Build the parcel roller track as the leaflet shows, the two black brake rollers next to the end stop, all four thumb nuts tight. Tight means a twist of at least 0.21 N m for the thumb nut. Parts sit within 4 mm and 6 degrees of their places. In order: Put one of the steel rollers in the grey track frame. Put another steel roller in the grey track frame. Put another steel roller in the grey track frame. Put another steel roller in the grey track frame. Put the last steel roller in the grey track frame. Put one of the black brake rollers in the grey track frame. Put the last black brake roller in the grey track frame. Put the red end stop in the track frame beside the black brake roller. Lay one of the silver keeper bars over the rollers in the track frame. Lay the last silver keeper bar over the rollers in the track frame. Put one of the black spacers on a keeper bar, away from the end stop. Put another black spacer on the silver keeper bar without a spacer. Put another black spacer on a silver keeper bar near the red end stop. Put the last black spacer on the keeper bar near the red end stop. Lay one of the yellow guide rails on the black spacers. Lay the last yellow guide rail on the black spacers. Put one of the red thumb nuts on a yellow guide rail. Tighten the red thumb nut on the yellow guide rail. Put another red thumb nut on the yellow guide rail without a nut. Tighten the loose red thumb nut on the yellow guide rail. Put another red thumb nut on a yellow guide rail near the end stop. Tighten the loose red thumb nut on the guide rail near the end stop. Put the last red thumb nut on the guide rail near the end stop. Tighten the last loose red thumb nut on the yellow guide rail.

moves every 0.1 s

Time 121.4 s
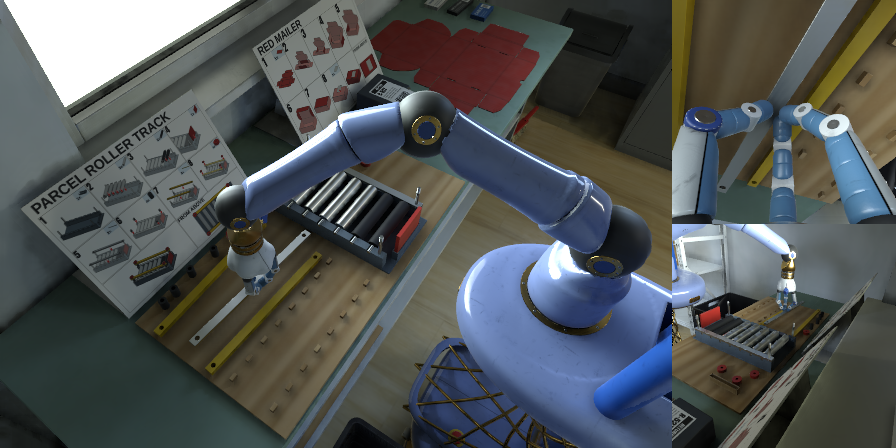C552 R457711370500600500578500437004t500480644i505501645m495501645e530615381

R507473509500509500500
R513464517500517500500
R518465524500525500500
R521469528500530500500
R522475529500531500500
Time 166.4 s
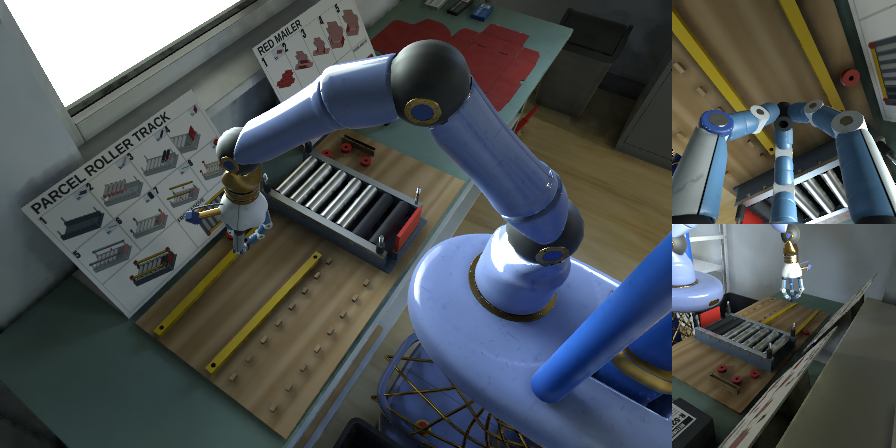C552 R454691384486599501511500599012t500486645i511506645m487507646e524584362

R554489524499511498500
R554490524499512497500t500509496m511492494
R553492524499513497500
R553493524499514498500
R554493525499515498500t500508496i491497496m511493494
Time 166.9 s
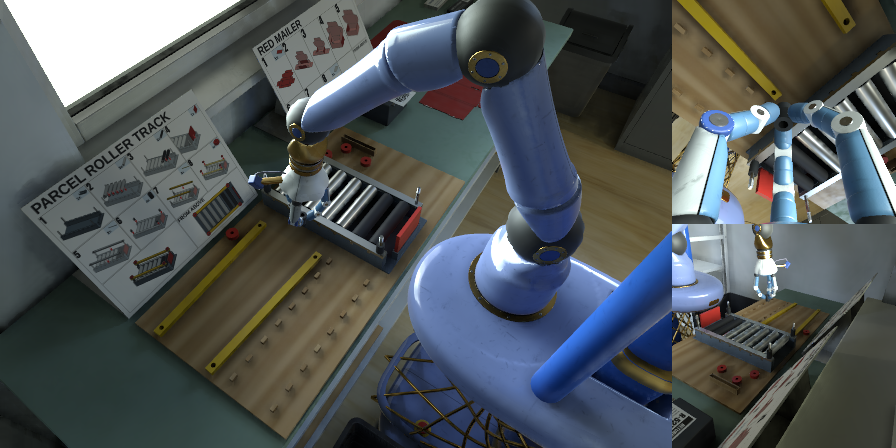C552 R482687397488599502533502594012t500487645i511507645m486507646e542572365

R554493525499515497500i492497496
R554494524499516497500t500507496m511494494
R554495524499516497500i493497496
R554496525500516498500t500507497
R554497525500517498500i492496496
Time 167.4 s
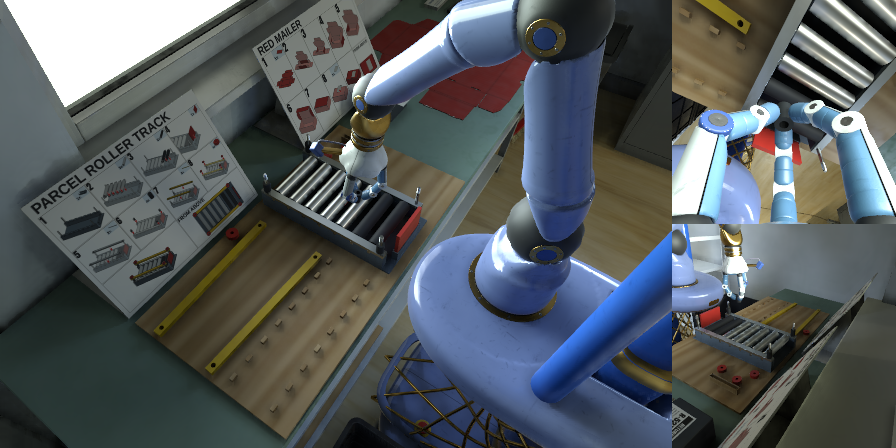C552 R511684410492600504558502581012t500487645i511507645m486507646e558566367

R554498525500518498500t500508497i491496496m512493493
R554499525499519497500
R554500525500519497500
R552503524500519497500t500507496i492496496m510494494
R542506520500517498500t500506497i493497497m509494495
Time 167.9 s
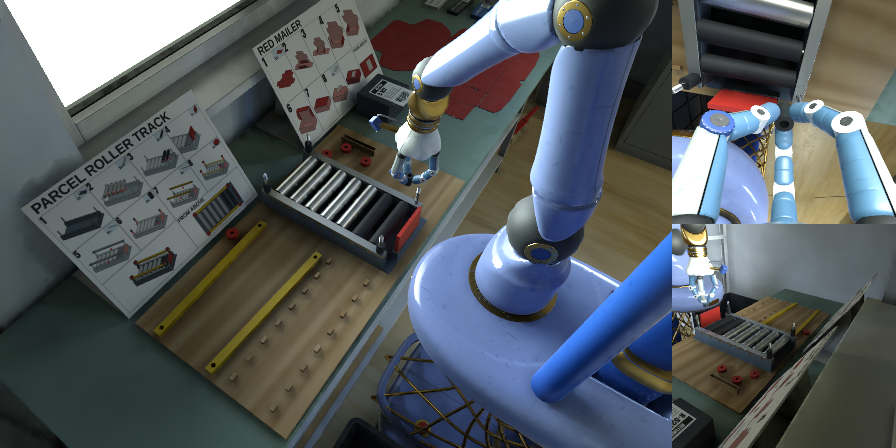C552 R539684423495600504582501557012t500487645i512507645m486508646e568564368

R530509514501513498500t499505497m509495495
R515507508501507498500
Rm510494495
Rt499506497
R500500501t499507497i492497496m511494494
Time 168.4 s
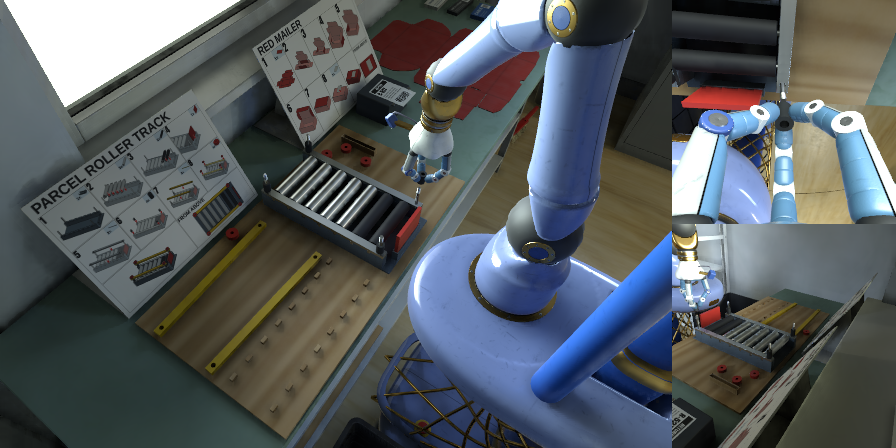C552 R544687425498600505587500550012t500487645i512507646m486508646e567565370

Rt499507497i491496496
R500501500t499507497
R500507500499501498500t499506497m511493494
R499513501497501497500
R499514501498500497500t499506497i492497496m510494494
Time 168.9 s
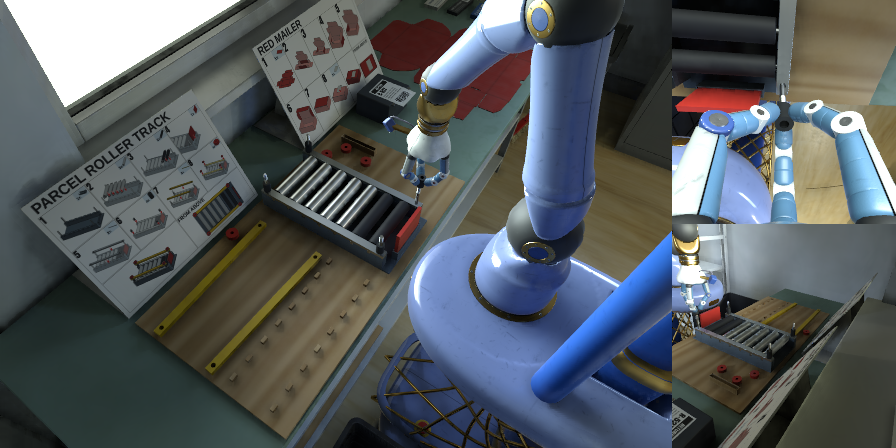C552 R544690426501600503587498549012t500487645i511507646m486507646e562566373

R500512500
hold
R500502500
hold
Rt499506497m512494494
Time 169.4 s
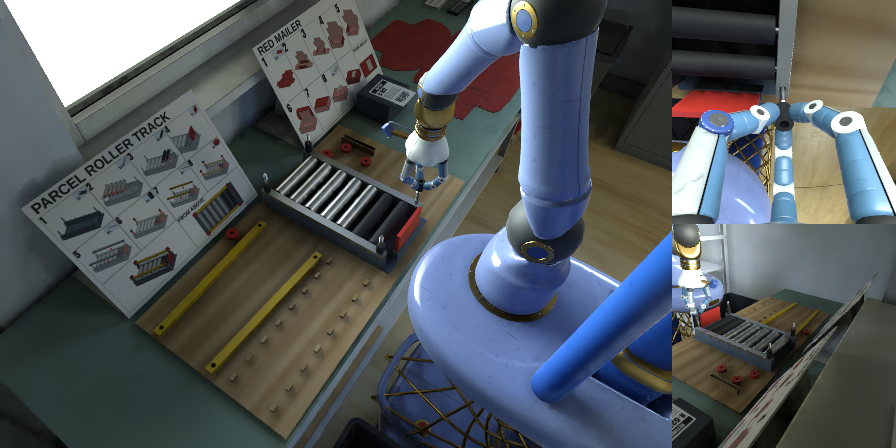C552 R544693426501600503587497550012t500487645i511507646m486507646e559567375

R500501500
R500508500
R500515501
R500520501
R500522500t499506497m511495495
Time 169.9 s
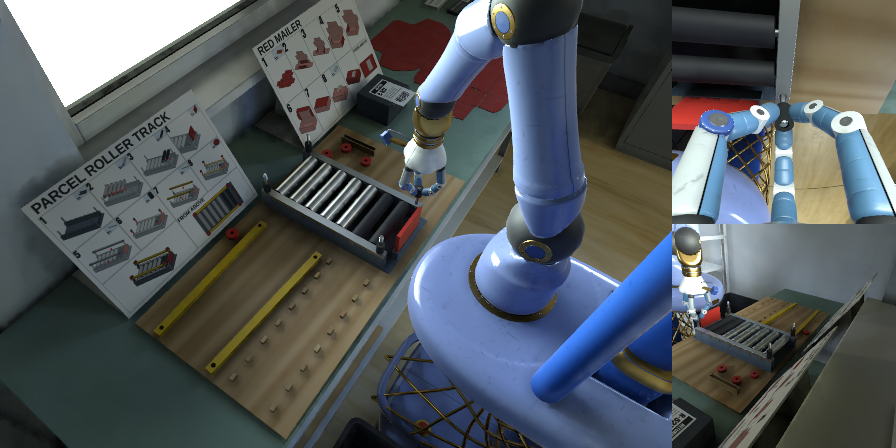C552 R544700426502600503587497550012t500487645i511507646m487508646e555569378

R501520500t499507497m512494494
R501515500
R500508500
hold
hold
Rt499506497m511494494
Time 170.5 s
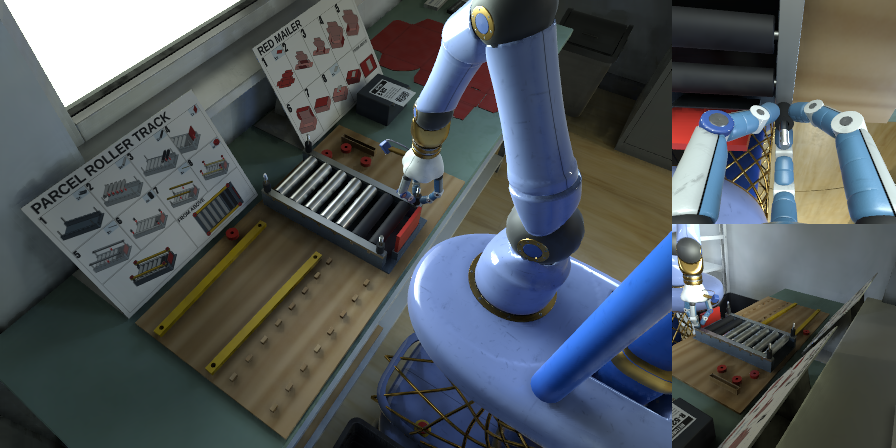C552 R544705426501600503587497549012t500487645i512507646m487508646e551572383

Rt499505498i494498497m508496496
Rt500502499i498499499m503499499
Rt500499500i501500500m499500500
Rt500499500i501501500m499501500
Rt500498500i501501500m499501500
Rt500498500i502502500m498501500
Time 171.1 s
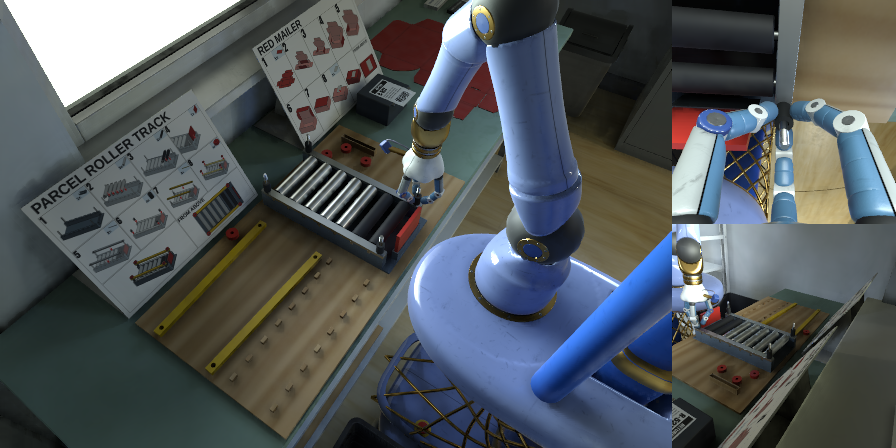C552 R544705426501600503587497549017t500484646i513508646m485509646e551572383

Rt500494500i505503500m495503500
Rt500493500i506504500m495503500
Ri506503500
Rt500496501i504502501
hold
hold
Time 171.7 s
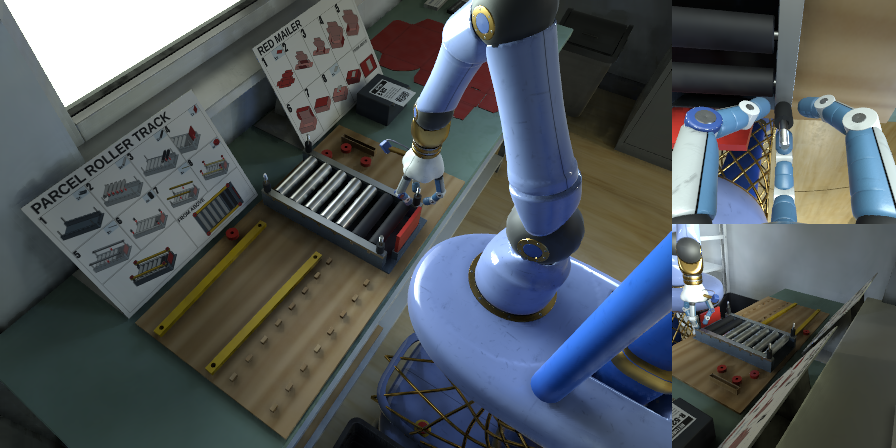C552 R544705426501600503587497549031t500476647i521512646m480512646e551572383

R501487500m499500500
R499475499499499500500
R493468497499496500500
R484470495500491499500
R466479490500481499500
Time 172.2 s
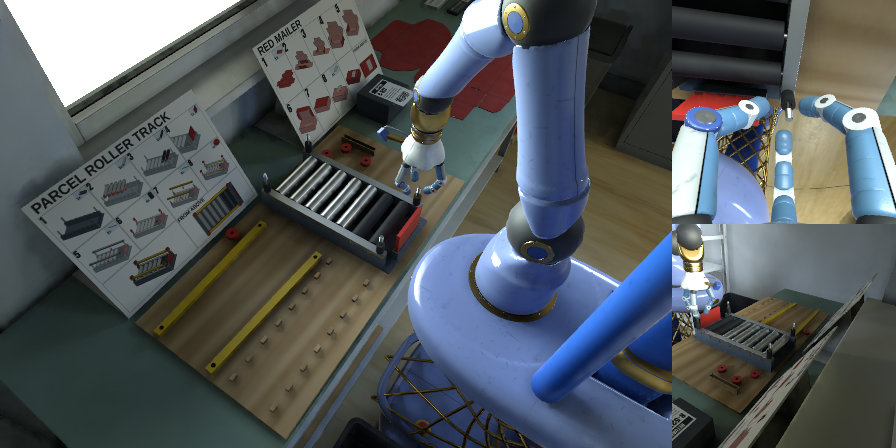C552 R541693425501600503583498555032t500476647i521512647m479512646e558567374

R449489483499473499500
R440495481499469500500
R440498480499470500500
R441501480499471500500
R440502480499471500500
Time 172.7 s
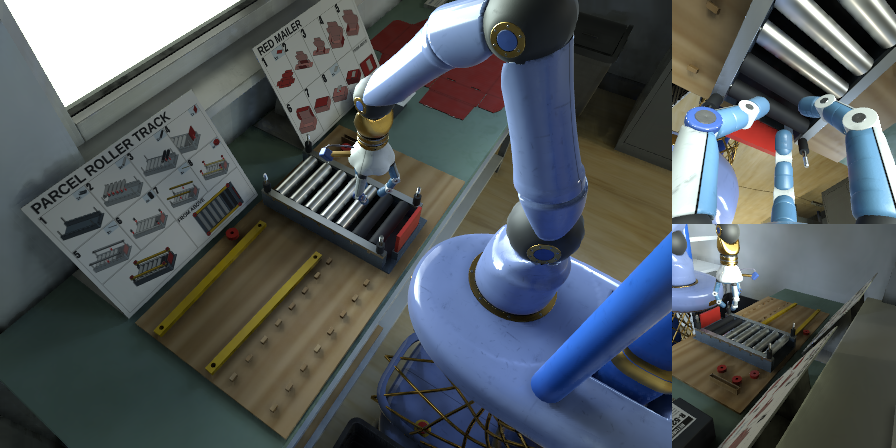C552 R512690415502600503545497589032t500476647i521512647m479512646e549570371

R439503480498471501500
R440504479498471501500
R440506480499472501500
R440507480499472501500
R440508480499472501500
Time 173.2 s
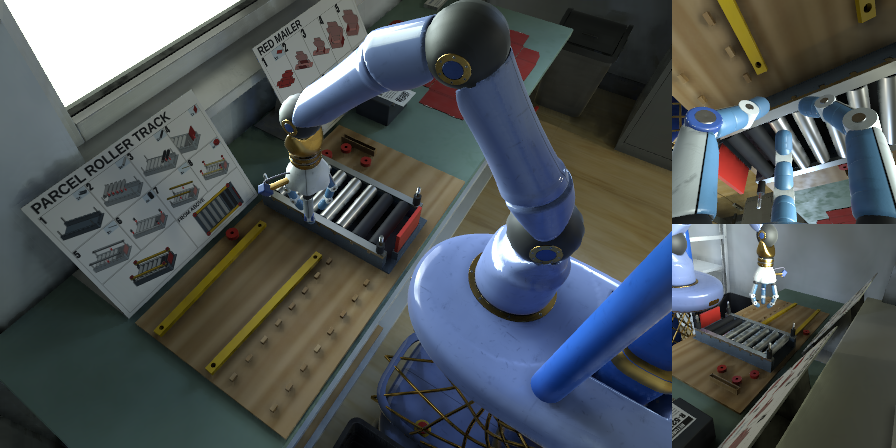C552 R481693404502600501494499600032t500476647i521512647m479512646e534578371

R441508480499471501500
R441510480499472501500
R441512480499472501500
R441514481499472501500
R442516481499471501500
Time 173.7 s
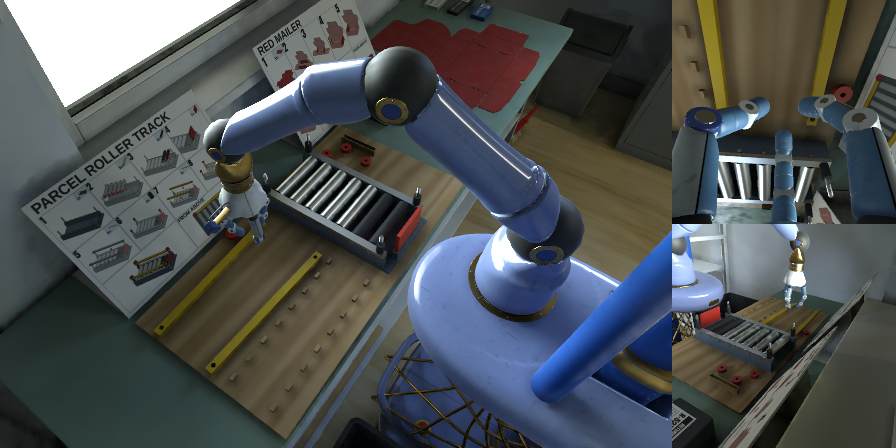C552 R450698393502600501446500584032t500476647i521512647m479512646e516594371

R444520482499471502500
R448525483499473502500
R462527488499481502500
R478526493500489501500
R490516497500495501500
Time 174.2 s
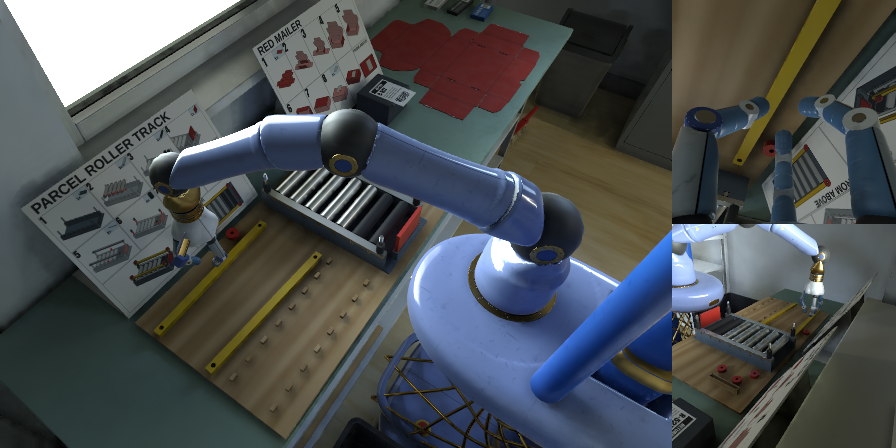C552 R428710385501600500418501557032t500476647i521512647m479512646e502617372

hold
hold
R500500501500500501500
hold
Rt500489500i492495500m508496501
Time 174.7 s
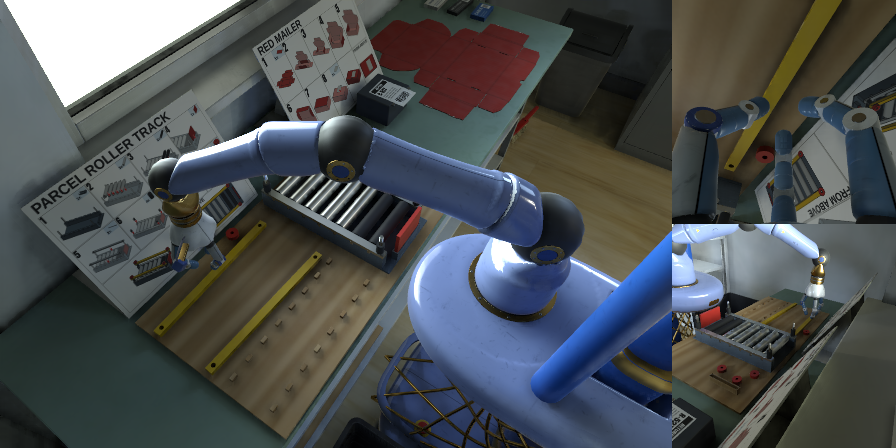C552 R427711385500600500417500556032t500476647i521512647m479512646e501619372

Ri492496501m507496501
Rt500491500i492495500m508496501
Ri494497499m507496499
hold
hold
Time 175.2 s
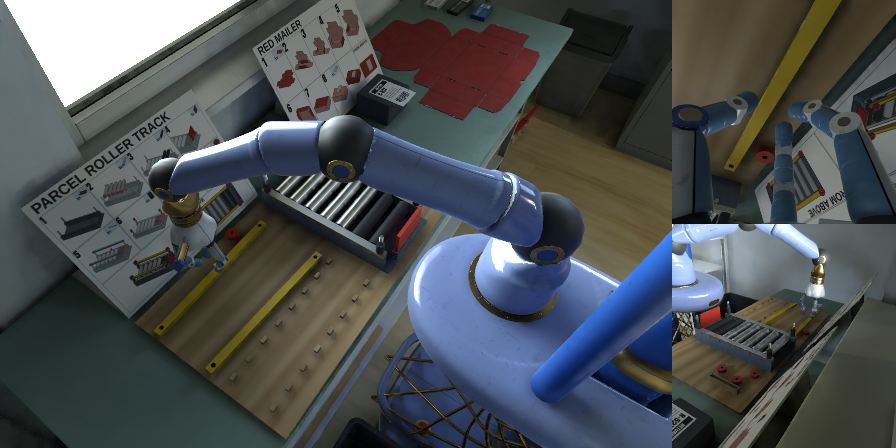C552 R427711385500600500417500556025t500465647i511507647m489506647e501619372

Ri499499500
hold
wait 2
R500507500
R500516500
R500521500
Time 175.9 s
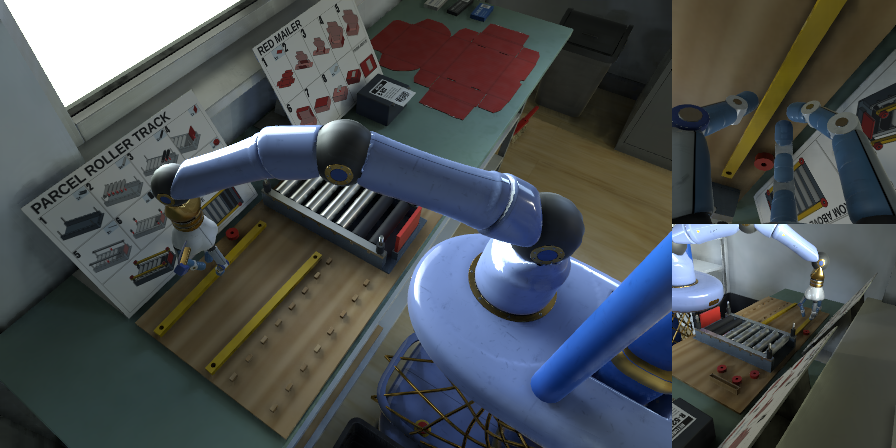C552 R427716385500600500417500556023t500465647i510506647m490506646e501620372

R500519500
R501515499
R500510500
R500505500
hold
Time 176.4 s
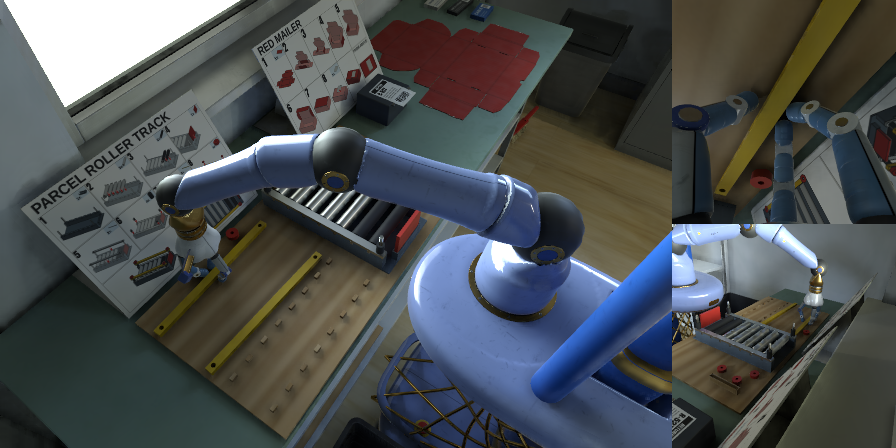C552 R427722385500600500417500556023t500465647i510506646m490506646e500624372

hold
Rt500506500i496498500m504498500
R500501499
Rt500506500i496498500m504498500
Rt500506500i496498500m504497500
Rt500506500m504498500
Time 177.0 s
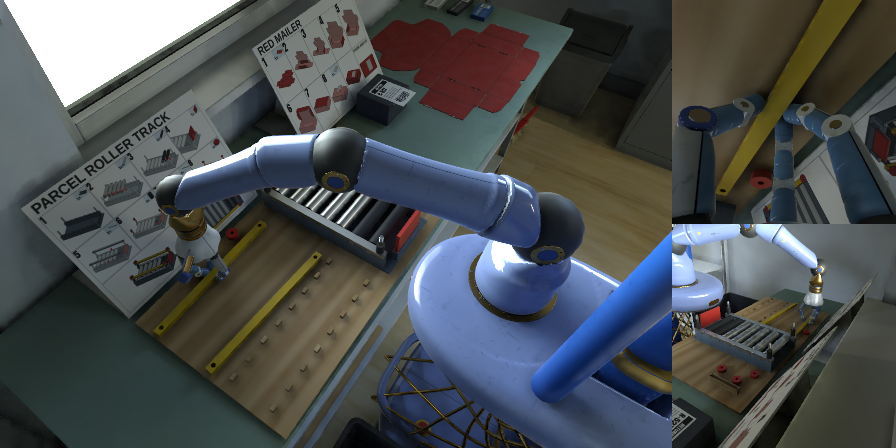C552 R427721385500600500417500556013t500472647i507504647m493504647e500624372

R500501500t500506498i493496496m507496496
Rt500516493i481489485m519489485
R500500500t500525487i471483473m529483473
R502491501500501500500t500527486i469483471m531483471
R504481503500502500500t500527486i469483471m531483471
